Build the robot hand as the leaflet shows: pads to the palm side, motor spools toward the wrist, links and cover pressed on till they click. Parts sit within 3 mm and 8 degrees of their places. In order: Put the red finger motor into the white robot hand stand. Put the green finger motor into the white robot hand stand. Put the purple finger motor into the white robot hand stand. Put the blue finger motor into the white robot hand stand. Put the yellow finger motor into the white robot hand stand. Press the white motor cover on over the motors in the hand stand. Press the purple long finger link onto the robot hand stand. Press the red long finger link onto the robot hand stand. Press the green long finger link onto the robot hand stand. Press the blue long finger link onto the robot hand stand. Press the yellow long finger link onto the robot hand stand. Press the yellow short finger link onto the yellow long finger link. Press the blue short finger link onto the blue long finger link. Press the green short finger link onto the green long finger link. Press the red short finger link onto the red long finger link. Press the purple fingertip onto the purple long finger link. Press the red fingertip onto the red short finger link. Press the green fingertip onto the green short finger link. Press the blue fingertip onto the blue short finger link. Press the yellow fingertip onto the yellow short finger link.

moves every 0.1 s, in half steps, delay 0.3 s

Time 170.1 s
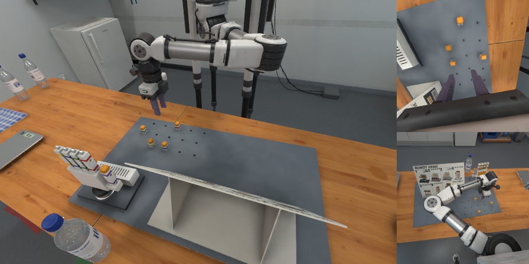C544 R458607390500600498531501595038e547556385

R516576538
R508552517
R501526503
hold
hold
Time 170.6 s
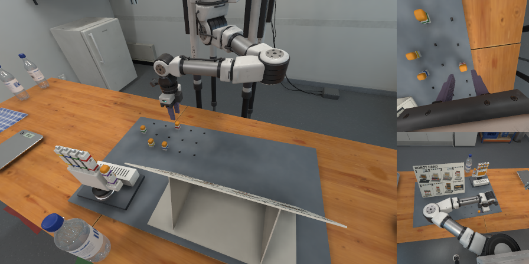C544 R465628407500600499532501595038e553568389

hold
R498512499
R496528498500502500500
R498544499e495516502
R498550499e499514502
R500546500e498518504
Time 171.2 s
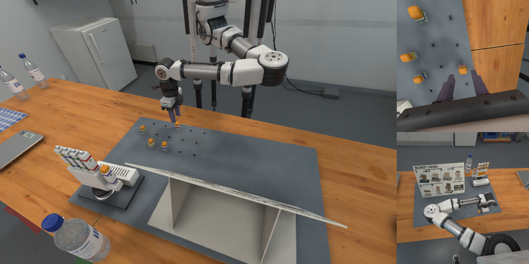C544 R465632407500600500532500595038e553570389

R500536500e498518504
R500518500
R500506500
hold
R500500500500500500462
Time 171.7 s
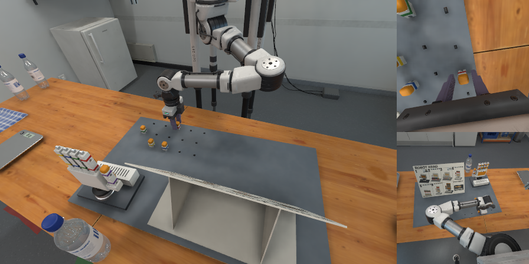C544 R465643407500600500533500594038e553574390

hold
hold
hold
hold
hold
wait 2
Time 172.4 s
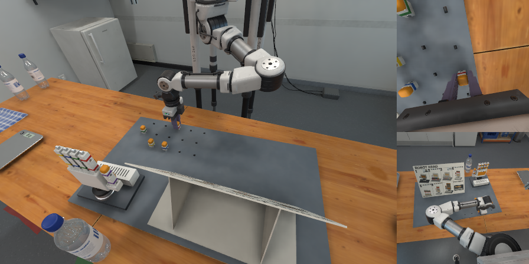C544 R465643407500600499533500594022e553575390

R497474497
R494444489
R484414468
R470400445
R458396422500498500500e464444477
R451402410e456444476
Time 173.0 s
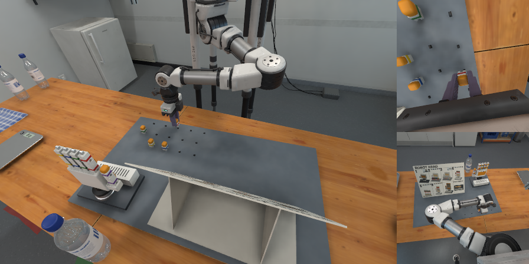C544 R464636405500600499533501594021e553573389

R447410404500498500500e450446475
R444414400500498500500
R443418397500496500500
R442420395
R443426393e426454484
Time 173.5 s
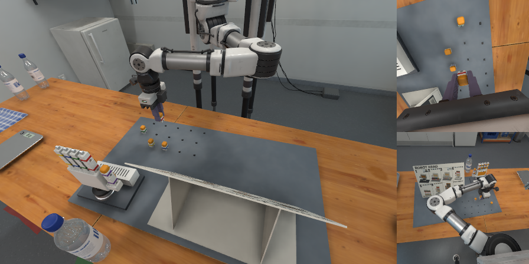C544 R453611384501600500532500595021e544560384

R441428392498498499500e424456488
R440430390e412456491
R438432389497498501500e401458495
R440438385497498501500e394464501
R439442387497496501500e382466508
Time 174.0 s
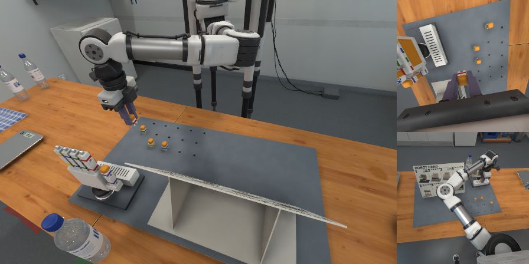C544 R438591358501600501529499596021e526549380

R445454398e379472515
R452466412e377472525
R465484432e395484527
R478500453
R489514475
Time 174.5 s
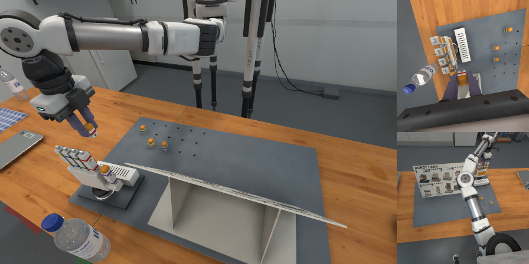C544 R424577331501600501527498596021e498540381

R496520489
R502516496
R501510498
hold
hold
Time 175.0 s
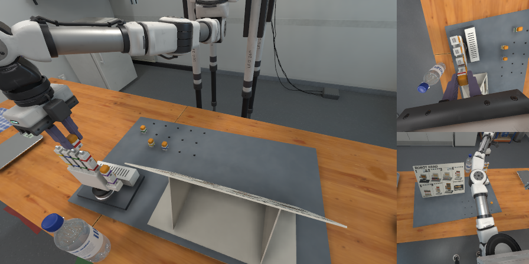C544 R419578323501600500527500596021e481539385

hold
R500506500499500502500e503508499
R501512498e507510499
R501518498e510512498
R500516500e511510496
R499520502
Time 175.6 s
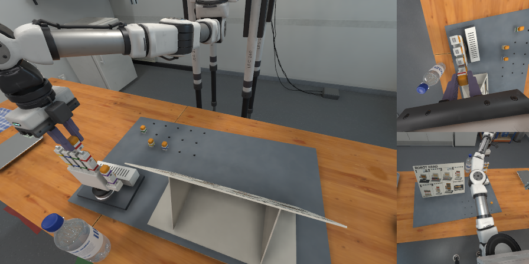C544 R419579323501600500527500596021e482540385

R500518500
R500512500
hold
hold
R500502500
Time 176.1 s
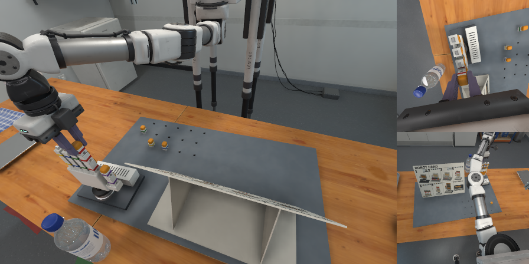C544 R419583323500600499527500596021e484543384

R500498500
R500496500
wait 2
R500496500499498502515
R500496500499498502509
hold
R500496500500500500500
hold
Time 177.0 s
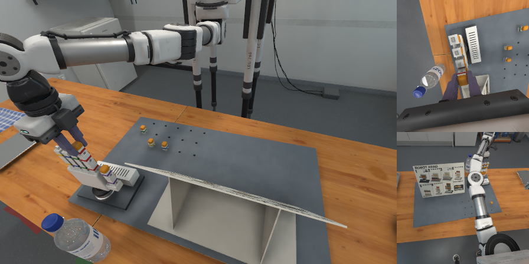C544 R419583323500600499527501596021e484543384

hold
hold
hold
R500476500
R498448504
R485420524
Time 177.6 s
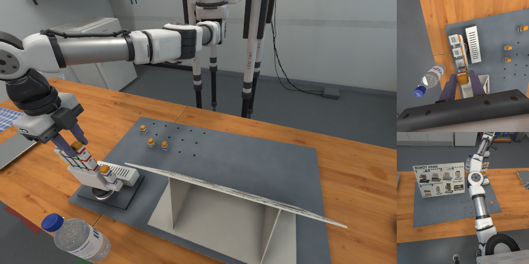C544 R419583323500600499527501596030e484543384

R471416550501500503508
R458446584502502505500e527472499
R457486610502502505500
R464524622503502508500
R474544625505502509500
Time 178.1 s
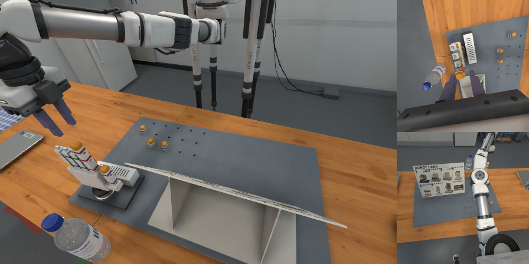C544 R415567330499600500527501596030e481536386

R487560621505502509500e561542477
R497568619505502509500e559544481
R508574613507502510500e560548483
R517578609507502510500e561556486
R525584604505502509500e560554490
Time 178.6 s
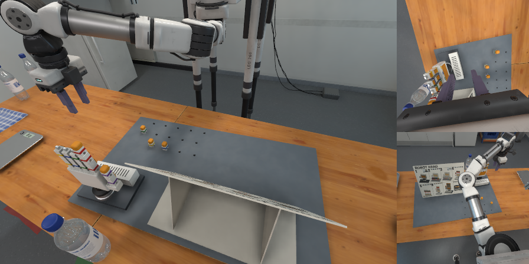C544 R408576359492600501529502596038e496540381

R532588600505504509500e561562492
R538592592505504509500e563564496
R541598584507502510500
R543604574505502509500
R543606565503502508500e558564509
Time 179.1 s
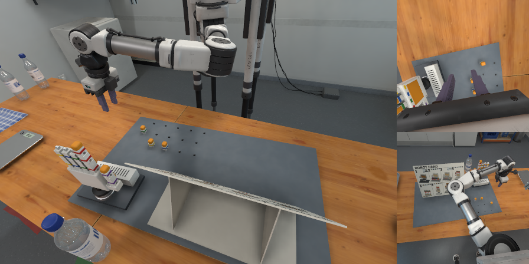C544 R414596386484599504531501595038e510553378

R536602547502502505500
R526594529
R513572515502500501500
R506548507
R502522501
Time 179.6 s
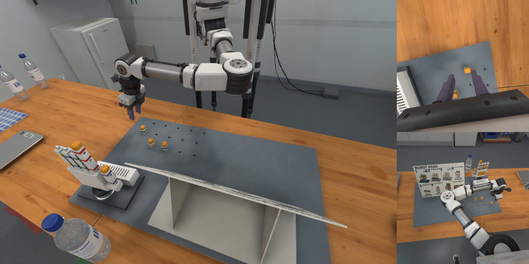C544 R424622402478597507533501594038e524569379

hold
hold
hold
R500512500
R498528499
R498544499e501514503
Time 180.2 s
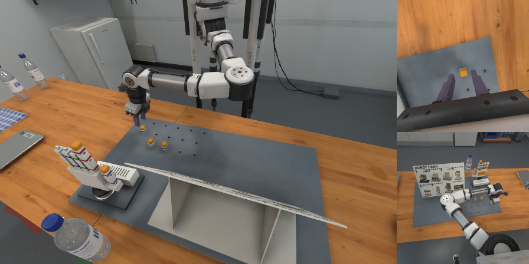C544 R425630403478597507533500595038e527576381

R500550500
R500546500
R500536500
R500520500
hold
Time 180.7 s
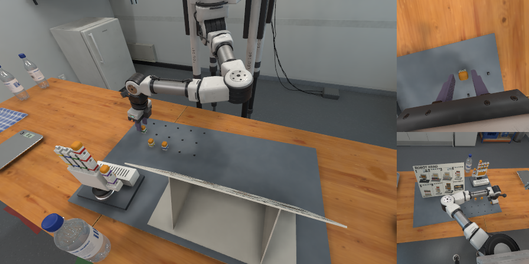C544 R425639403478597507533500594038e527579381

hold
R500498500500500500462
hold
R500500500
hold
hold
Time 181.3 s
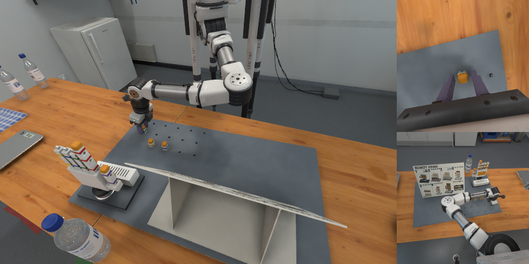C544 R425643403478597507533500594038e527582382

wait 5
R498502499
hold
hold
R498476499
R494448495
R479416479
R464400464e465446484
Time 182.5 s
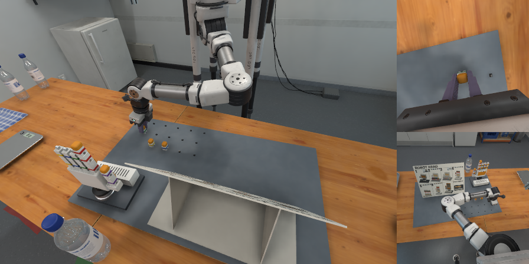C544 R425643403478597507533500594021e527582382

R450394445500498500500e455438484
R447400432e453440487
R447406419500498500500
R450410412500498500500
R456414403500496500500
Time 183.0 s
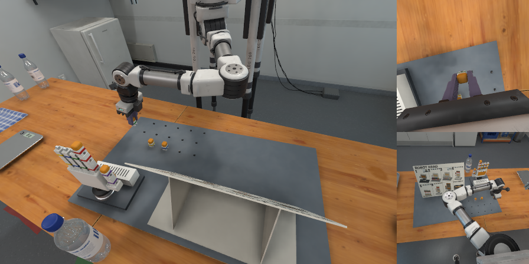C544 R418623396478597507532500595021e521571379

R465418398
R474420394e457448503
R481422391497498501500e456446504
R492426387497496501500e462452507
R502430384e455458508
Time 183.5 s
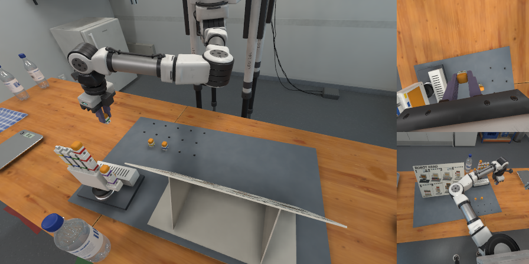C544 R407600373478597507530499595021e508560378

R514436381e456460511
R525442382498498499500e454460514
R534454390
R536470406
R529494436497498501500
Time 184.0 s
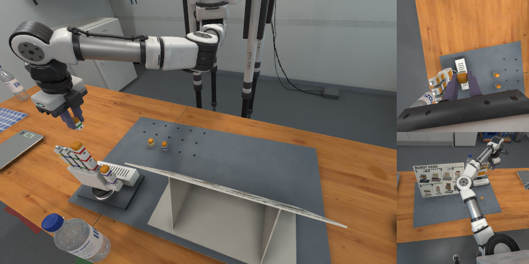C544 R405582345478597507529499596021e496548380

R518514464
R509522484
R502518495
R498512499
R500508500
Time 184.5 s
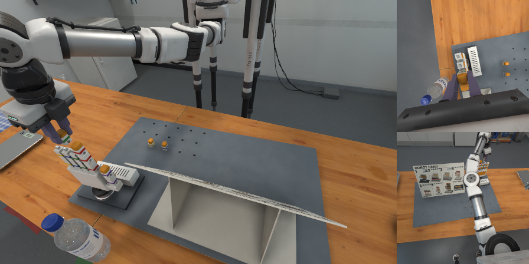C544 R412576326477597506527500596021e488543382

hold
hold
hold
hold
hold
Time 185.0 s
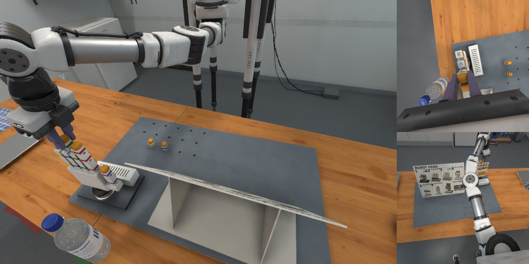C544 R413579325478597506527500596021e489545382

R500504500
R500510500
R502516501
R502520501
R500520500
R500518500
R500512500
hold
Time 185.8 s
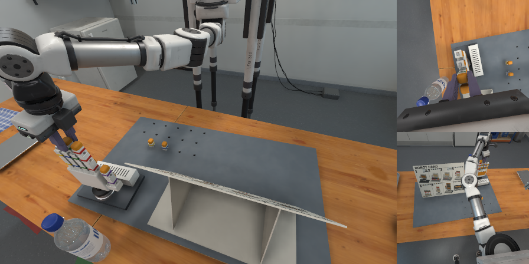C544 R413581325478597506527501596021e490546381

hold
R500502500
R500498500
hold
hold
R500496500500500500500
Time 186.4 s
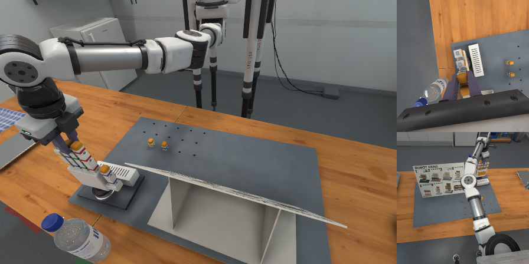C544 R413583325478597506527500596021e491548381

R500498500500500500514
R500498500500500500509
hold
hold
hold
hold
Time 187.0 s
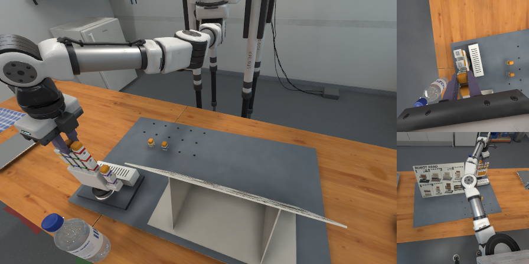C544 R413583325478597506527500596021e490547381

R500500500
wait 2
R500474500
R503448503
R512416517e505452509
R526410534500502500508e534452502
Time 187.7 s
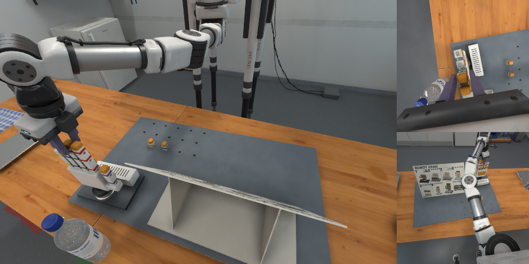C544 R413583325478597506527500596030e490547381

R545440556e581476491
R560486571
R568528581503502499500
R571552585e629546492
R570572587e623554501
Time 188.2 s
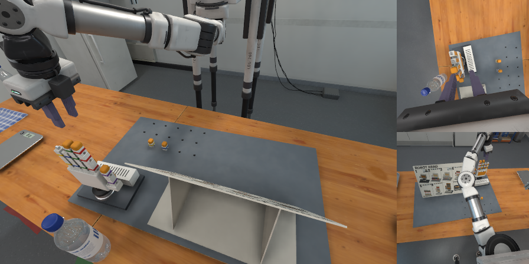C544 R419566333478597506528501596031e497539382

R569584584502502501500e613558507
R563594579502504501500e597564513
R558598575503504499500
R556606569
R553608563502502501500e575566528
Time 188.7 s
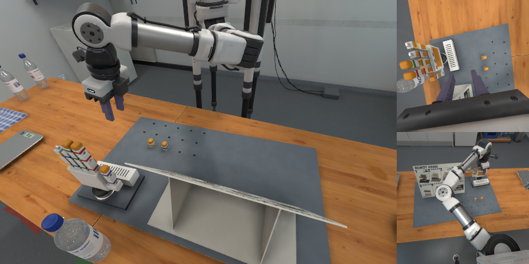C544 R435579352478597506529501596038e528550380

R548612559500502500500
R542616552500504500500
R533612543
R524608530e531556527
R514586517
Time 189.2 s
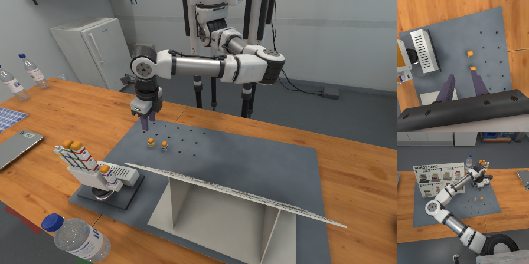C544 R450608370478597506531501595038e548566386

R507560508
R504534502
R500514500
hold
hold
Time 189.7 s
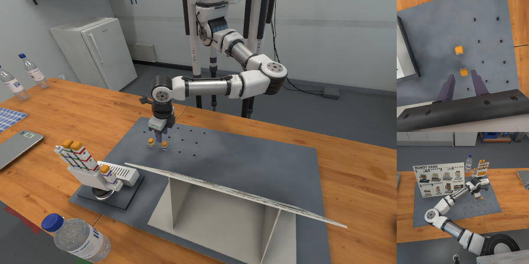C544 R454630376478597507532500595038e555580392

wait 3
R500512500
R499526502
R499544502
R498550499
R500546500
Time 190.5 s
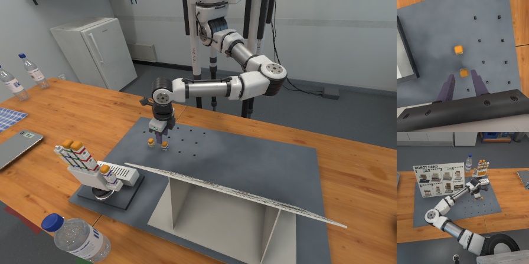C544 R454631376478597507532501595038e555581392

R500534500
R499518502
hold
hold
R500500500500500500462
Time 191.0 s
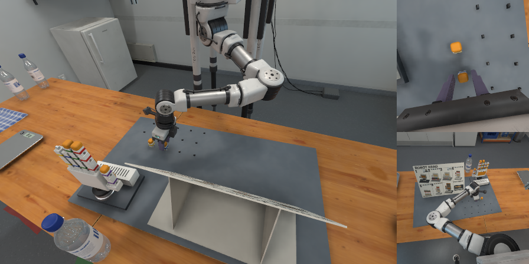C544 R454642376478597507532500595038e555587394

hold
hold
hold
hold
hold
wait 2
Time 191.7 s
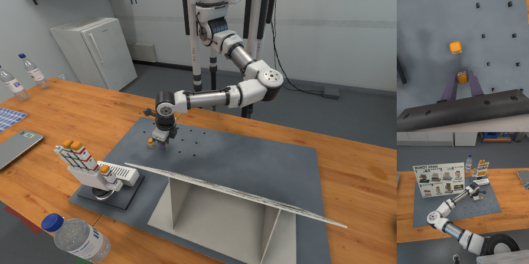C544 R454643376478597507532500595022e555587394

R498472499e499480493
R492442499e496462485
R470408498
R445392495
R425388486501498498500
R413394478e410440452
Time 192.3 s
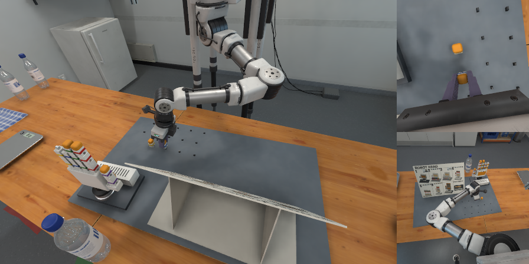C544 R454639376478597507532501595021e554583392

R407398467e403438458
R408402456500498500500e401436466
R411406444499496502500
R416410433
R422412421499498502500e403438491
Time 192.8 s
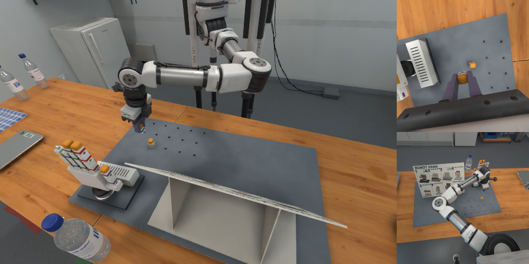C544 R435610371479597507531500595021e535569382

R429416411500498500500
R438420399497496501500
R450432392497496501500
R465446392
R477462400
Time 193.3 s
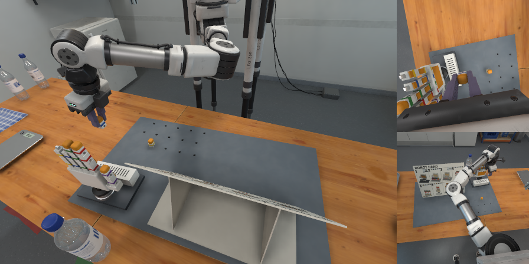C544 R414587354478597508529499596021e510554378

R491484423
R498508451
R503520475
R503522488
R502514496
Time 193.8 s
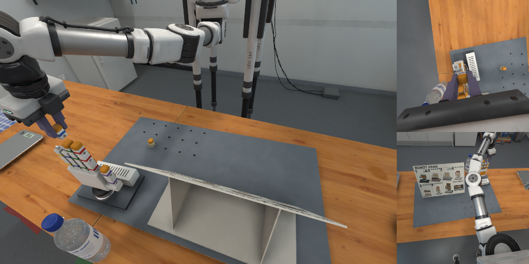C544 R406575330478597508528499596021e483543384

R501508498
hold
R500502500
hold
hold
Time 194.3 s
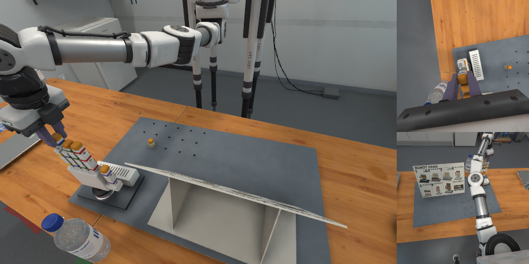C544 R406578327478597506528500596021e482545384

R500504500
R500510500499498502500
R501516498
R503520499
R500520500e503504497
R500518500
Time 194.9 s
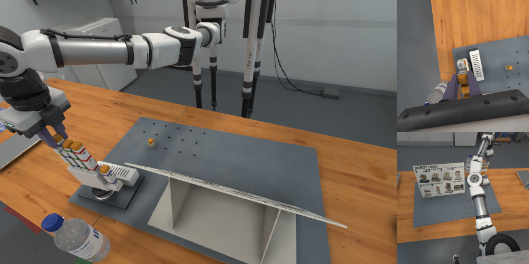C544 R406580327477597505527501596021e483546384

hold
hold
R500502500
R500498500
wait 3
R500498500500500500515
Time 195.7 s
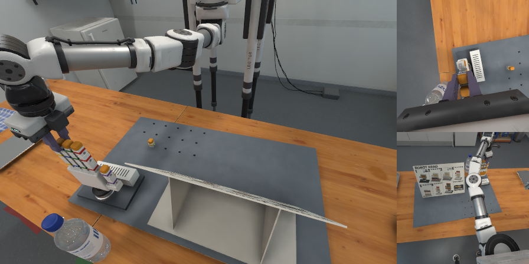C544 R406583327477597506527501596021e484547383

R500498500500500500509
hold
hold
hold
hold
hold
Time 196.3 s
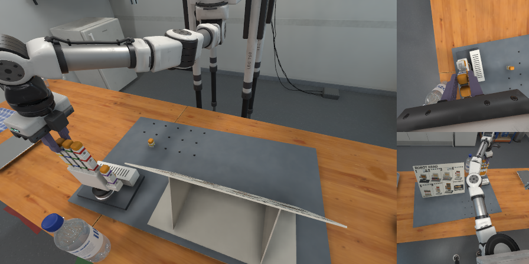C544 R406583327477597506527500596032e484547383

hold
R500476500
R503448503
R510416518
R522408534501500503508
R535438553502502505500e583482482
R546484569502502505500
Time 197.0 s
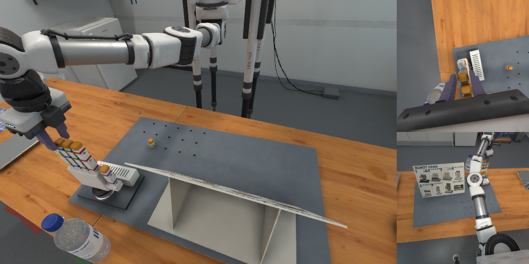C544 R406578327477597506527500596030e483544384

R551520580503502503500
R553546587504502506500
R555568593505504509500e621564489
R555584591505504509500
R553590587505504509500
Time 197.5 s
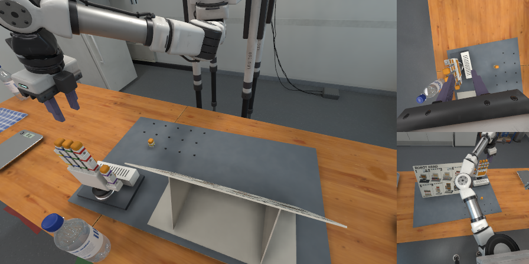C544 R415567340474596506527501596038e503543380

R547598581507502510500e588584514
R544604577507502510500e585584521
R542608572505502509500e574588527
R538610566505504509500e567588532
R534614557505504509500e560586538
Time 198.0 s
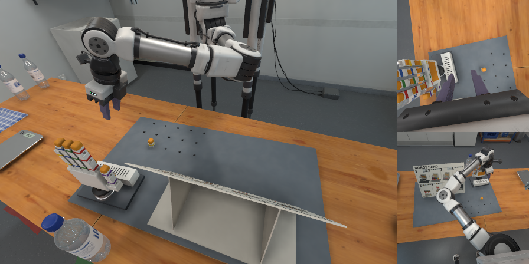C544 R428587362467594509530501596038e530561380

R529616548504502506500e550582540
R519608535502502505500e536570536
R512592523
R506568511
R503542503
